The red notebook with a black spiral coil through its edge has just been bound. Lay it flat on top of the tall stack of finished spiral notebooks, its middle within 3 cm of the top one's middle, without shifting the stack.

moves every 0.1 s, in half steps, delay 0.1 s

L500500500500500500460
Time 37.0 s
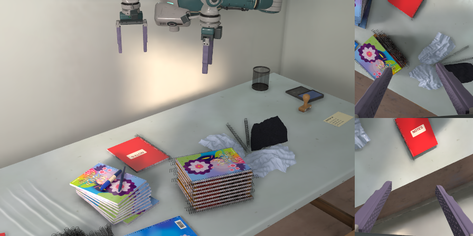C527 R459658693500600499401500487080e445608747 L525655644498600498522502598079e577603667

R494500504499500502500 L494504504500502500460
R483498511495500504500 L485510512500504500460
R463496524490500511500 L467520526500510500460
R442494538485500520500 L447532538499516497465
R425492549483500525500 L430542549499520497500
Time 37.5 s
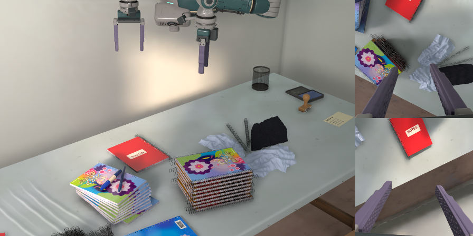C527 R452657697493599492401492488080e437608753 L519658648498600498528502596048e572610664

R417490556480500526500 L424546555499522497500e428566479
R414490557479500527500 L422546559499522497500e426544482
R413490559479500527500 L421546558499522497500e425528484
R414490557479500527500 L422548556501522498500e422524489
R413488559479500527500 L422548556501524498500e419526496
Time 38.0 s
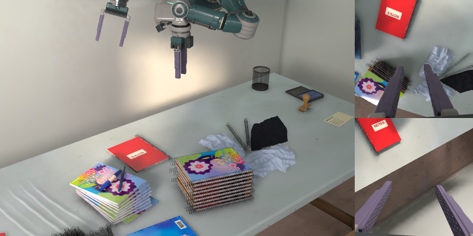C527 R433655710472593475405469491080e426609771 L501669661501600498544502590032e557621660

R416486558479500527500 L423546557500524500500e418526503
R415486560478500529500 L422546559498524499500e414528510
R413488559478500529500 L421548558498522499500
R413486559479500527500 L421548558500522500500
R434488545485502521500 L421548558501522498500
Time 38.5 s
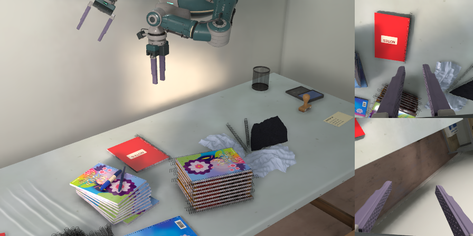C527 R408651727449575457417444500080e423611805 L479683677502600497563501578031e530630663

R470494523 L422546556501524498500
R493498505498500504500 L421546554498524499500
L422546556498524499500
R500500500 L441536544500516500500
L470518523
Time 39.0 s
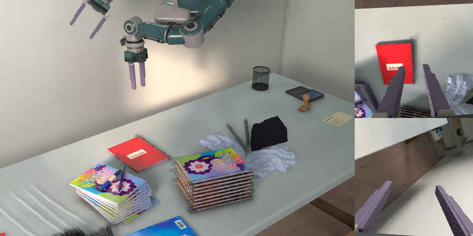C527 R405650730445570455420440502080e424611811 L461693690504600496576500565031e513634673

L494504504501502503500
hold
hold
R500502500 L500502500
R500508500 L500508500
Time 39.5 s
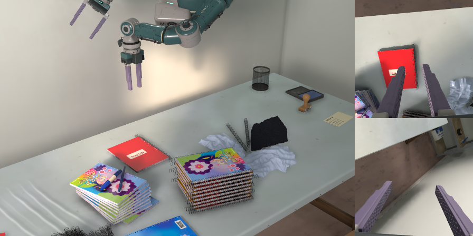C527 R405650730445571455420440502080e424611811 L459694692503600496577500563031e510634675

R500518500e500518500 L500518500e499518502
R500530500e500532500 L500530500e500534500
R500544500e500544500 L500542500e500546500
R500552500e500548500 L500552500e500548500
R500558500e500552500 L500558500e501550503
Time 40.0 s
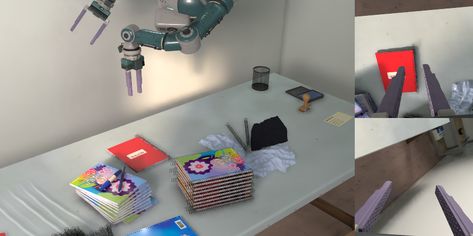C527 R405659730445570455420440503080e424619811 L459703692503600496577500563031e510643676

R500554500e500550500 L500554500e501548503
R500542500e500542500 L500542500e500542500
R500540500e500540500 L500540500e500542500
R500540500e500540500 L501538498e500540500
R500538500e500540500 L500538500e500538500
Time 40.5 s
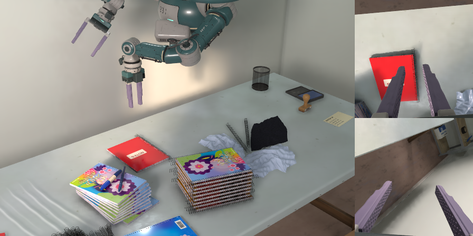C527 R405670730445571455420440503080e424629811 L459714692503600496577500563031e510652676

R500536500e500538500 L500538500e498538499
R500540500e500540500 L500540500e498542499
R500546500e500546500 L500546500e500546500
R500544500e500544500 L500544500e500544500
R500542500e500544500 L500542500e500542500
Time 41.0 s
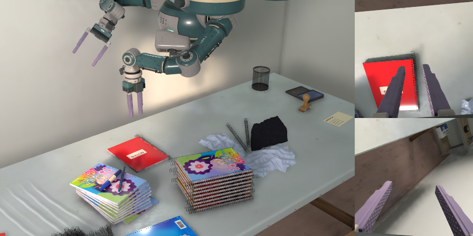C527 R405682730445571455420440502080e424642811 L459726692503600496577500563031e510665676

R500540500e500540500 L500540500e500542500
R500542500e500542500 L500542500e500542500
R500542500e500542500 L500544500e500542500
R500538500e500542500 L500538500e498540499
R500530500e500536500 L500528500e499538497
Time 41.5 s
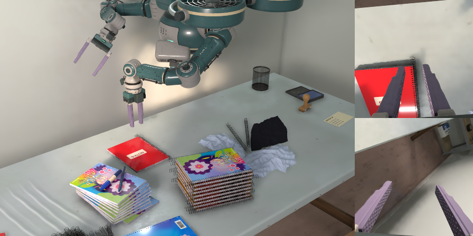C527 R405692730445571455420440502080e424652811 L459736692503600496577500563031e510675676

R500516500e500522500 L500514500e499522497
R500504500
hold
hold
hold
L500502500
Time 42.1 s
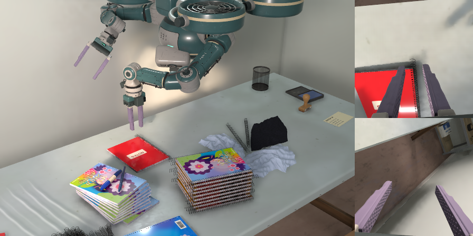C527 R405694730445570455420440503080e424655811 L459738692503600496577500563031e510678675

L500504500500502500500
L498510499500506500500
L497518501500510500500
L496530500500514500500
L496538500500516500500
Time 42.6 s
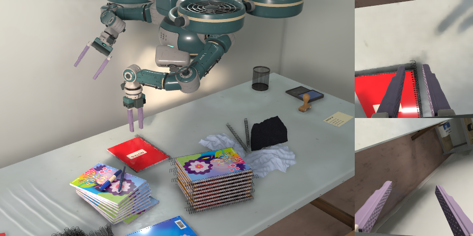C527 R405694730445571455420440502080e424655811 L459740692503600496580500559031e510678676

L499536497
L502530496500504500500
L505518496
L506508492500502500468
L507502490
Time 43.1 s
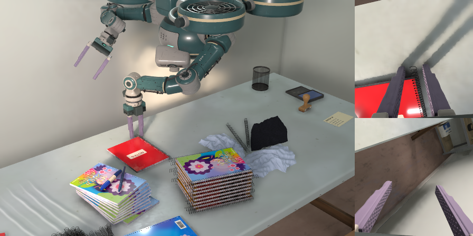C527 R405694730445571455420440502080e424655811 L459748691503600496584500554031e510681678

L508502488
hold
L505502496
hold
L504504497
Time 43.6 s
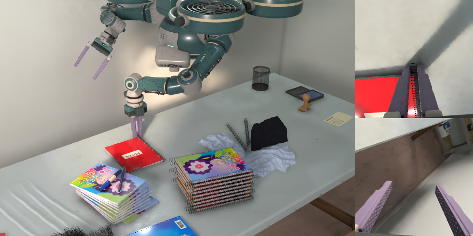C527 R405694730445570455420440502080e424655811 L460748689503600496584500554012e511681676

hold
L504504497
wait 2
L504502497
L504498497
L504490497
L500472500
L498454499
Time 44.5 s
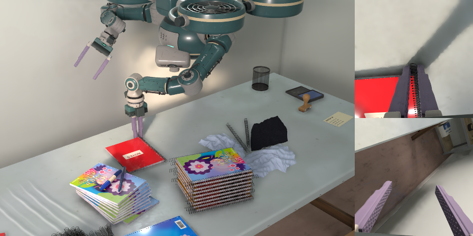C527 R405694730445571455420440502080e424655811 L461746689503600496584499554012e512680675

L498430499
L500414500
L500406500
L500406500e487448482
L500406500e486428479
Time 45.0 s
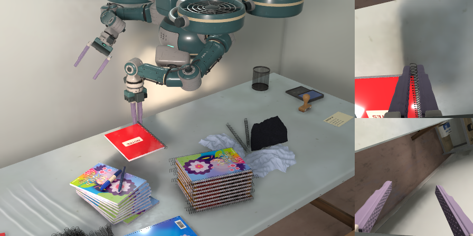C527 R405694730445570455420440502080e424655811 L461727689503600496584500554012e510671671

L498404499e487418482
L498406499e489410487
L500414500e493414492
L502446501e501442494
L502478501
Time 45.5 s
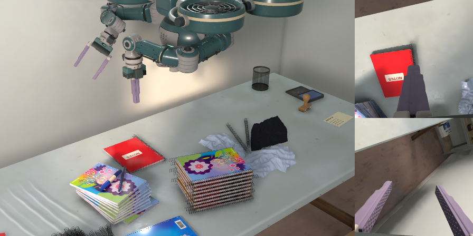C527 R405694730445570455420440503080e424655811 L461706689503600495584500554000e509653668

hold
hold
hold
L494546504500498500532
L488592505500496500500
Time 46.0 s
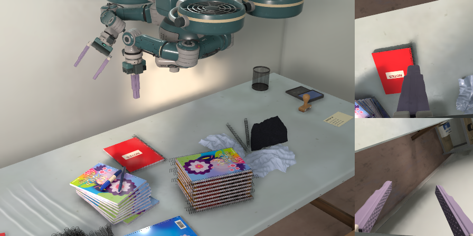C527 R405694730445570455420440503080e424655811 L460706689503600496584500554000e508652668

L485618508500494500500
L485614508
L484616505499496502500
L486608506499496502500
L491572504
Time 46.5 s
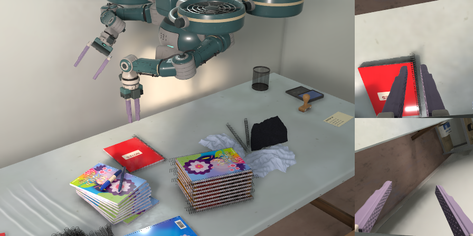C527 R405694730445571455420440502080e424655810 L457735691504600496582499558031e505666673

hold
hold
hold
hold
L498508499500504500500
L499518497500510500500
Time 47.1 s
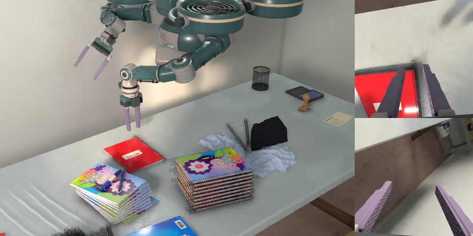C527 R405694730445571455420440502080e424655811 L456738691503600496582500558031e505668674

L501530498500514500500
L501538498500514500500
L501536498500510500500
L504528497
L505516494
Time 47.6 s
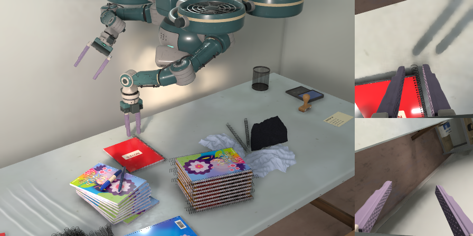C527 R405694730445571455420440502080e424655811 L456746691503600495587500549031e505672676

L505508489500500500468
L505504489
L507502490
hold
L507502495
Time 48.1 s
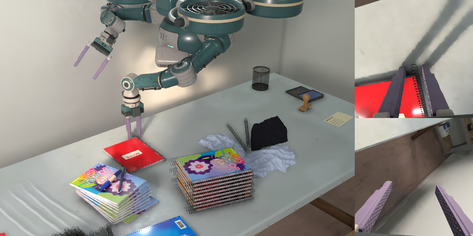C527 R404694730445570455420440502080e424655811 L457748689503600495587500549025e506672674

hold
L503504499
hold
L504504497
hold
hold
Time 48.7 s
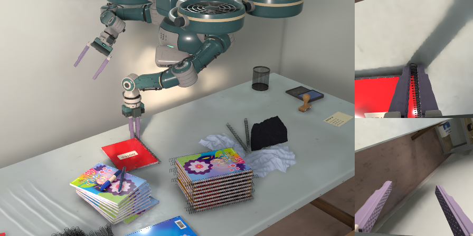C527 R404694730445570455420440502080e424655811 L458748688503600495587500549012e507672674

hold
L503498499
L503490499
L500472500
L498452499
L498430499
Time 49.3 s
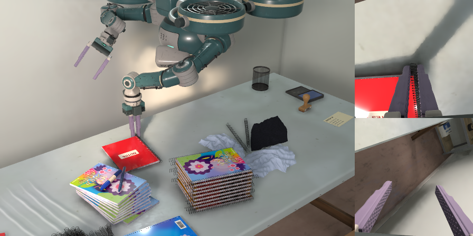C527 R405694730445571455420440502080e424655811 L458744688503600496587499549012e507671673

L501414498
L498404499
L498406499
L500406500
L500406500
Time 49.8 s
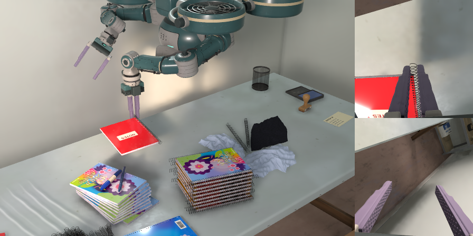C527 R405694730445570455420440502080e424655811 L458720688503600496587500549012e508658669

L500406500
L498412499
L500444500
L500478500500500500500
hold
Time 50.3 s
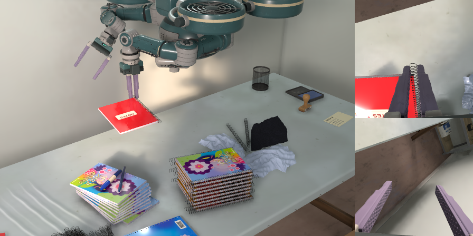C527 R405694730445570455420440503080e424655811 L458703688503600496587499549012e507650669

hold
hold
L506500488497496501500
L515500472497488501500
L530500446498478499500
L543498425498470499500
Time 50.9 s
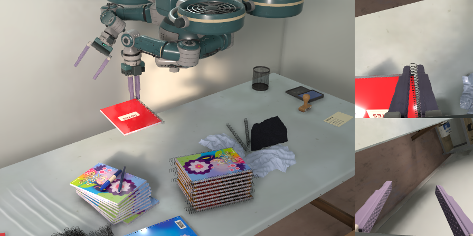C527 R405694730445571455420440502080e424655811 L460703684503600496584500554012e509650667

L550498411498464499500
L553500406498462499500
L554500404498462499500
L556500405498462499500
L555500407498462499500
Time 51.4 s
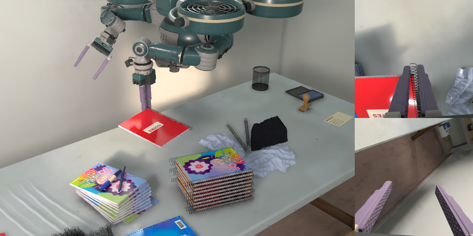C527 R405694730445571455420440502080e424655811 L475703659504600498560499580012e527650659

L554500404496460498500
L554500404496460498500
L554500404496460498500
L554502404497462501500
L553502406497462501500
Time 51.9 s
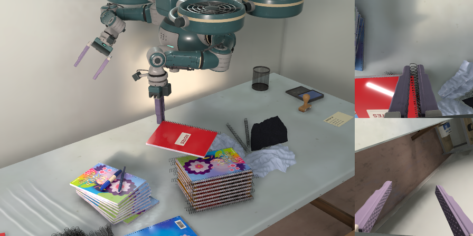C527 R405694730445571455420440502080e424655811 L489704635505600499529499596012e537650657

L554502404498462499500
L550504407496462498500
L540516426496470498500
L528530449496480498500
L514542473496490498500
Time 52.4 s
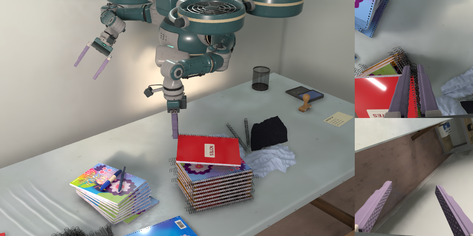C527 R405694730445570455420440503080e424655811 L500706616505600501502499600012e535650657

L503544490
L499538497
L498528499
L498516499
L499508502
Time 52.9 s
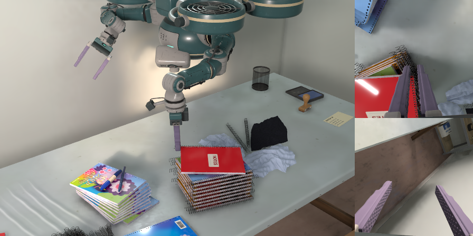C527 R405694730445571455420440502080e424655810 L501715614506600499500501600012e533654657

L499502502502500501500
hold
hold
hold
L500500500502500501516
hold
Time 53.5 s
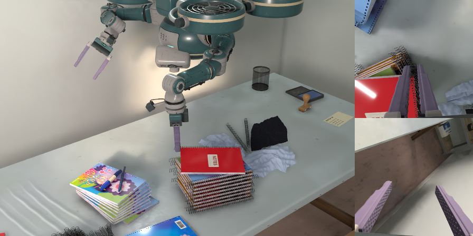C527 R405694730445571455420440502080e424655811 L501716614506600500500500600012e532654658

L500500500500500500500
hold
hold
hold
hold
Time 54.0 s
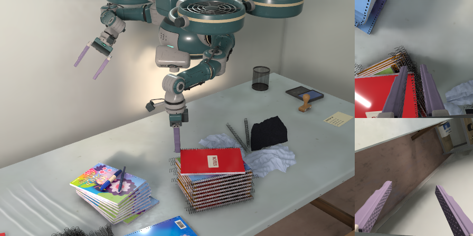C527 R405694730445571455420440502080e424655811 L501716614506600500500500600027e532654658

hold
L498498499
L496492500
L491484500
L487474503
L487468504495500502540
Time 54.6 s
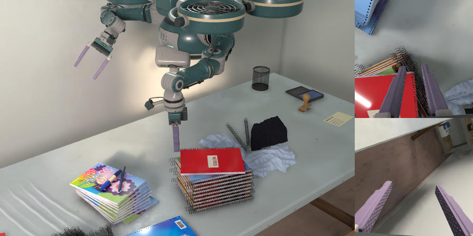C527 R405694730445571455420440502080e424655811 L500714614506600500500500600028e531654658

L491468509486500506540
L495470513480500508540
L498466517477500510540
L496460521471500512540
L499456524468500515538
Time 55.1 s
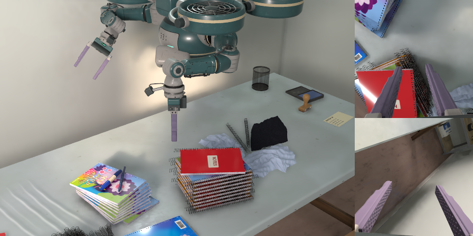C527 R405694730445571455420440502080e424655811 L498704617498598481499519598051e547651656

L500456527468500515500
L499454529468500515500
L499454529468502515500
L499466520476502512500
L499484511
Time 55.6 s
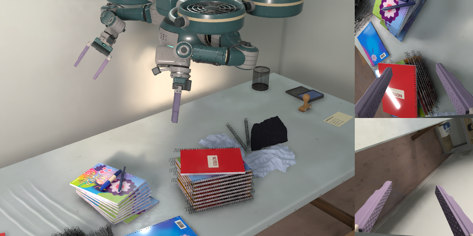C527 R405694730445571455420440502080e424655811 L498693624486588454495545589079e560649659

hold
L500500500501500498500
hold
L500500500
hold
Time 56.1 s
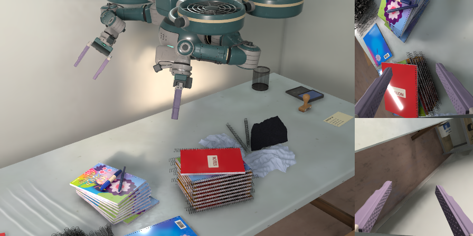C527 R405694730445571455420440502080e424655811 L498692624486588454495546589079e560649659

hold
hold
hold
hold
hold
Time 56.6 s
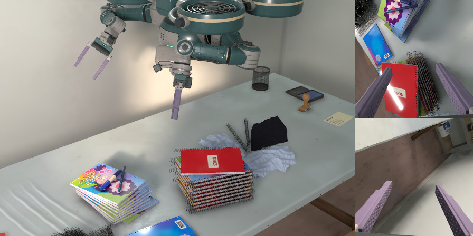C527 R405694730445571455420440502080e424655811 L498692624486588454495546589079e560649659

hold
hold
hold
hold
hold
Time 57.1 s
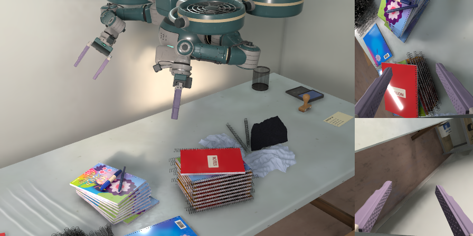C527 R405694730445571455420440502080e424655811 L498692624486588454495546589079e560649659

done
